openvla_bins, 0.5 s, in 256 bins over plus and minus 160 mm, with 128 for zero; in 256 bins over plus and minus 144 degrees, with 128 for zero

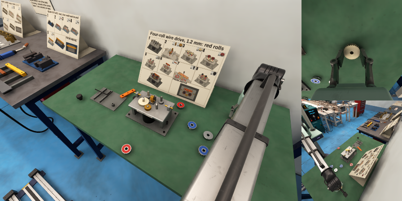R 405 73 638, 2 69 72, 85 37 -38, 45. Base. Camera 546, -2 -69 -72

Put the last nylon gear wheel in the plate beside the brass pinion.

55 98 96 128 128 128 94 128 128 128
